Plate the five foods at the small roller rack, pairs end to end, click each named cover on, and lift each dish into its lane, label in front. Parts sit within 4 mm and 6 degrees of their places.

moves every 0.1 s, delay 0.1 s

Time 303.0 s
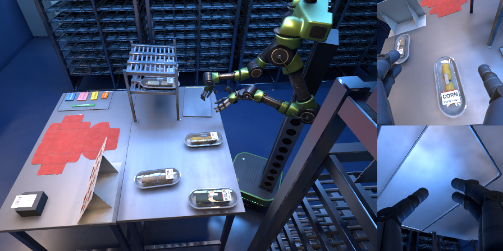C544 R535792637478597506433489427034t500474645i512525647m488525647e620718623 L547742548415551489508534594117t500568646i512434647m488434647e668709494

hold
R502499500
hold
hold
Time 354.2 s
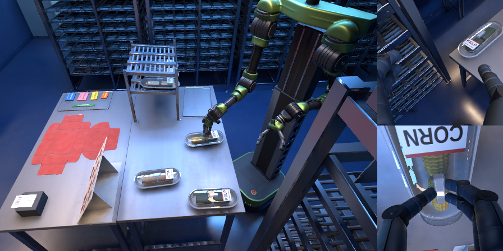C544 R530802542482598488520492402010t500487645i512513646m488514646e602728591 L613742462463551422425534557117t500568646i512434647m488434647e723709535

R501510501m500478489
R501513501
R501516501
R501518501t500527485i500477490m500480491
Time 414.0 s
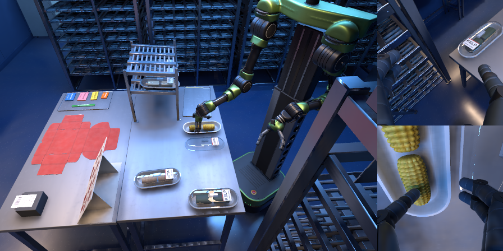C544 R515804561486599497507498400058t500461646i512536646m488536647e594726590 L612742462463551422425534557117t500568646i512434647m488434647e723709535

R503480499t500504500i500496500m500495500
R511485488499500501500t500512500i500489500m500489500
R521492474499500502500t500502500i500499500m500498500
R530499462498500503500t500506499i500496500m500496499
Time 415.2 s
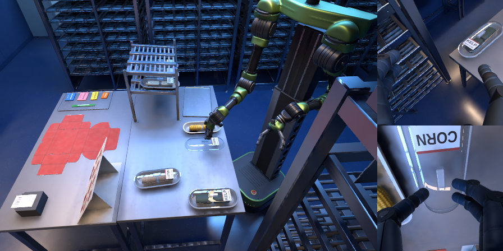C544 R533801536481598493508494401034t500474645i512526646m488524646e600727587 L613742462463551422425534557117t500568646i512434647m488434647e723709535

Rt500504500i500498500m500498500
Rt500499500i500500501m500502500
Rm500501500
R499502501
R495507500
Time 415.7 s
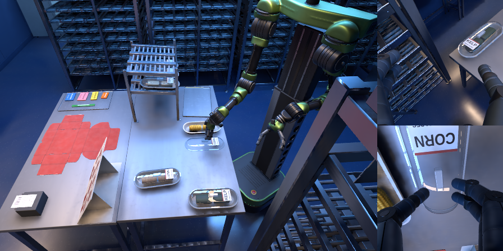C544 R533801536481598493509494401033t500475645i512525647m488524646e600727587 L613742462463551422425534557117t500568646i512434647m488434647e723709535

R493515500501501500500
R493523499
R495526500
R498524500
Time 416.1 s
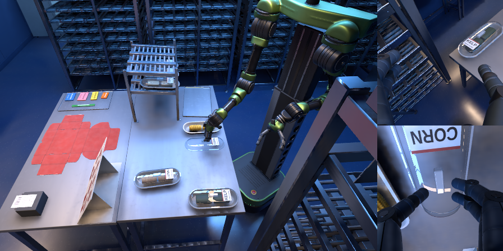C544 R531808536481598494508495400034t500474645i512525647m488525647e597726584 L613742462463551422425534557117t500568646i512434647m488434647e723709535

R499517500
hold
hold
R501500501
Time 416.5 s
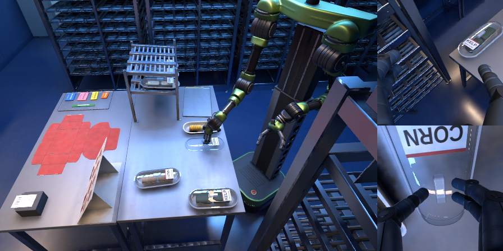C544 R530812536481598494508495400034t500474645i512525647m488525647e595725582 L613742462463551422425534557117t500568646i512434647m488434647e723709535

Rt500508500i500491499m500492500
Rt500511500i500487499m500488500
Rt500511500i500487500m500488500
Rt500505499i500495499m500495499
Rt500516493i500488495m500488495
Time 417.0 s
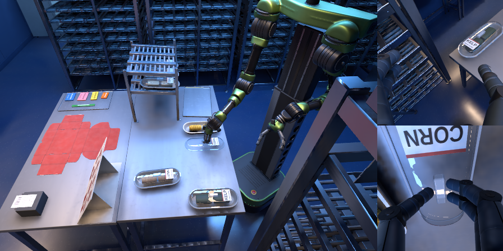C544 R530812536481598494508495400014t500484645i512514647m488515647e595725582 L613742462463551422425534557117t500568646i512434647m488434647e723709535

Rt500525486i500481490m500481490
Rt500527485i500479490m500479490
Rt500527485i500478490m500478490
hold
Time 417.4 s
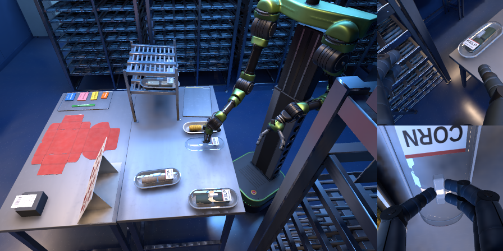C544 R530812536481598494508495400010t500486644i512513645m488513646e595725583 L613742462463551422425534557117t500568646i512434647m488434647e723709535

Rm500478489
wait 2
R500490500
R500479501
R500462503
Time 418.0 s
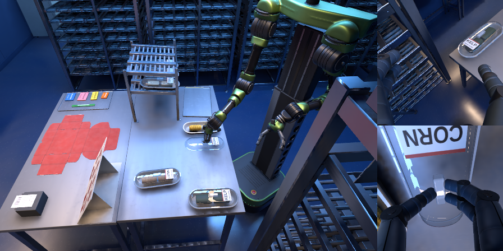C544 R530808536481598493508495400010t500487644i512513645m488513646e596725583 L613742462463551422425534557117t500568646i512434647m488434647e723709535

R500451508
R499449524
R497456540t500527485i500477489m500477489
R495471557
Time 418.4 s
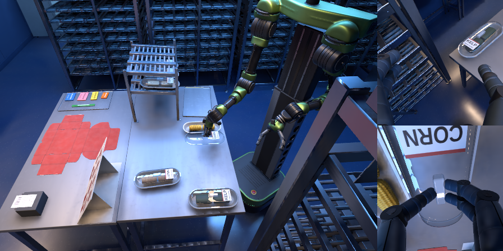C544 R530794541481598493508495400010t500487643i512513645m488513646e601727590 L613742462463551422425534557117t500568646i512434647m488434647e723709535

R494485566
R494494569
R495497566
R496498554
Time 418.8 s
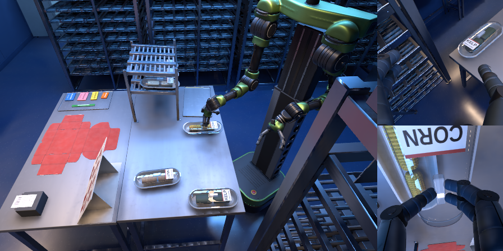C544 R528791563481598493508494400010t500487643i512513645m488513646e609729600 L613742463463550422425534557117t500568646i512434647m488434647e723709535

R497499540
R499499523
R500500511
R500500504500499501500
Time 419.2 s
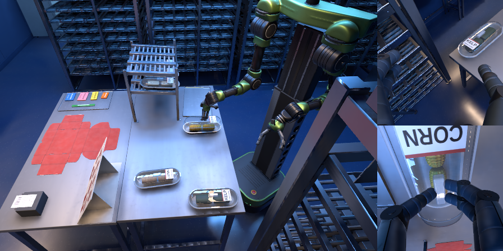C544 R527791573481598493508495400010t500487643i512513645m488513646e613729602 L613742463463551422425534557117t500568646i512434647m488434647e723709535

hold
hold
hold
R500505500
R499511501498500499500
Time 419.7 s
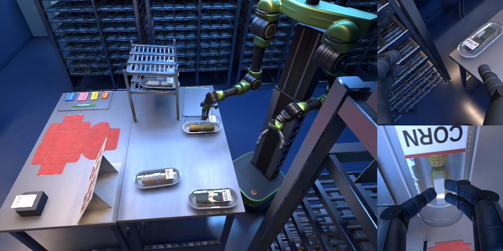C544 R527791573480598493509495401010t500487643i512513645m488513646e614729603 L613742463463551422425534557117t500568646i512434647m488434647e723709535

R499519501
R499524501497500499500
R499523501
R500519500
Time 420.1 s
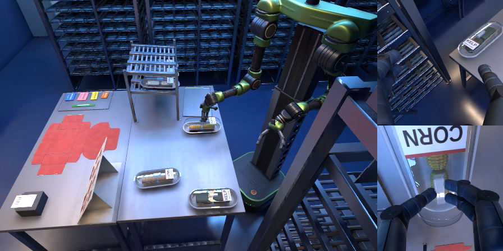C544 R526797573482598491509492401010t500487643i512513645m488513646e613729602 L613742463463551422425534557117t500568646i512434647m488434647e723709535

R500511500
hold
hold
hold
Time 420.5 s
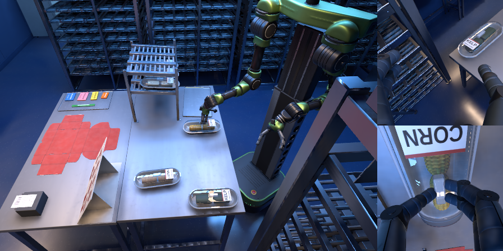C544 R526801573482598490509492401010t500487643i512513645m488513646e612729602 L613742463463551422425534557117t500568646i512434647m488434647e723709535

R501503500499499499500
R500507500
R500510500
R500511501
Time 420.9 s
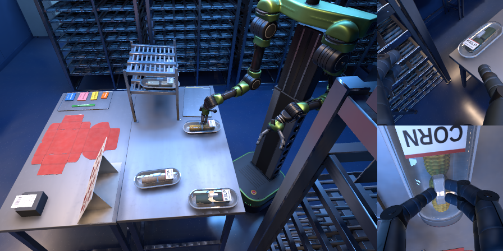C544 R526803573483598489509491401009t500487643i512513645m488513646e612729602 L613742463463551422425534557117t500568646i512434647m488434647e723709535

R501510501
R501513501
R501516501
R501518501
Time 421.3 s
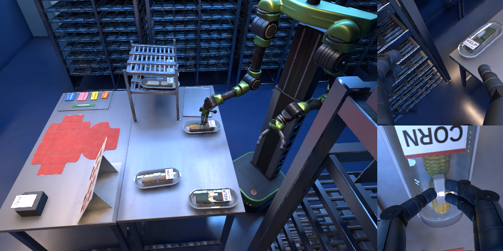C544 R526803573482598489509490401009t500487643i512513645m488514646e611728601 L613742463463550422425534557117t500568646i512434647m488434647e723709535

hold
hold
R500512501
R501508501
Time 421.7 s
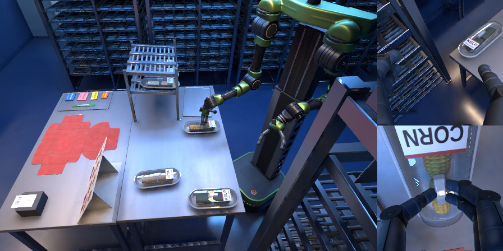C544 R526803573482598489509490401009t500487643i512514645m488514646e611729601 L614742463463550422425534557117t500568646i512434647m488434647e723709535

R501504501
R501500501
R501497500
R500496500
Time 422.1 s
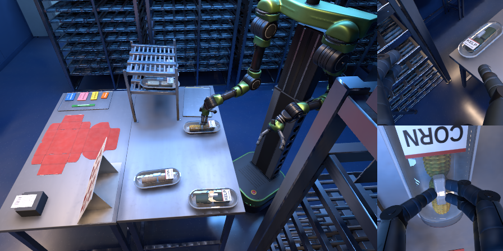C544 R526803573483598489509490401009t500487643i512513645m488514646e612729602 L613742462464551422425534557117t500568646i512434647m488434647e723709535

R500496500
hold
hold
R501497501
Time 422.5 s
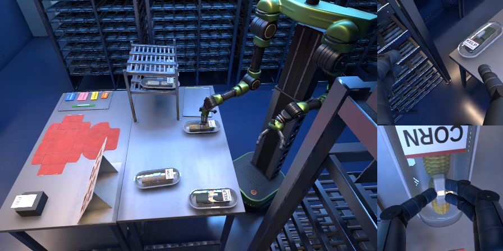C544 R526803573483598489509491401010t500487643i512513645m488514646e612729602 L613742463463551422425534557117t500568646i512434647m488434647e723709535

hold
hold
hold
R501496500
R501492500
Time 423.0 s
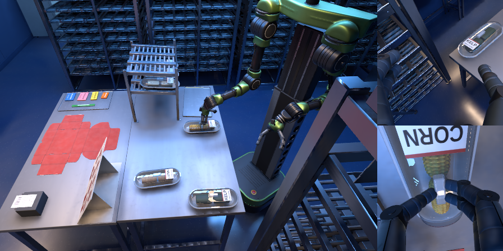C544 R526803573483598489509491401010t500487643i512513645m488514646e612729602 L612742463463551422425534557117t500568646i512434647m488434647e723709535

R501486500
R501479500
R501471501
R501462503
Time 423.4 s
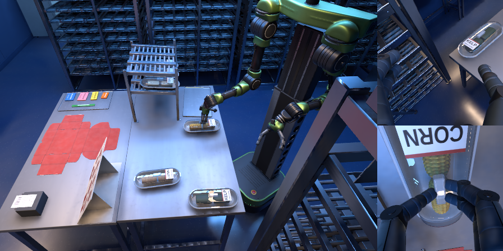C544 R526797573483598489509491401010t500487643i512514645m488514646e613729602 L613742463463551422425534557117t500568646i512434647m488434647e723709535

R502455508
R503452513501500501500
R505457520
R506464524
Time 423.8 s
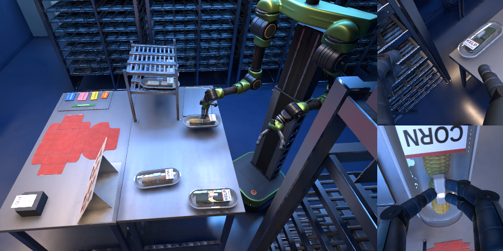C544 R527783577482598490509491401010t500487643i512514645m488514646e616729604 L612742463463551422425534557117t500568646i512434647m488434647e723709535

R505472525
R505479523
R504486517
R503490512
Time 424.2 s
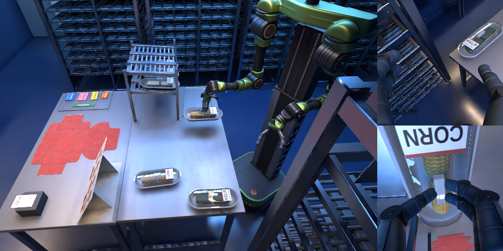C544 R528776583482598490510491401010t500487643i512514646m488514646e619728605 L613742463463550422425534557117t500568646i512434647m488434647e723709535

hold
hold
hold
hold
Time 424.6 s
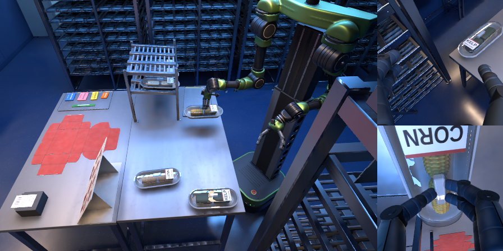C544 R528774586482598490509492401010t500487643i512513645m488514646e620728605 L613742463463551422425534557117t500568646i512434647m488434647e723709535

R501498503
R502496507
R503493514499500500500
R504490521
R505486530
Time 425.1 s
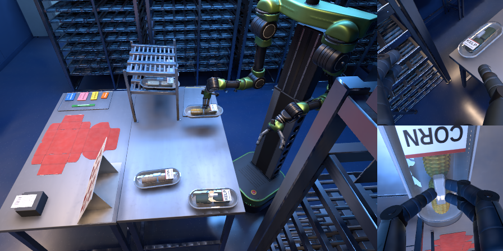C544 R529773588482598489509491401010t500487643i512514646m488514646e622728605 L612742463463551422425534557117t500568646i512434647m488434647e723709535

R507482538
R509478547
R510474555
R510471560
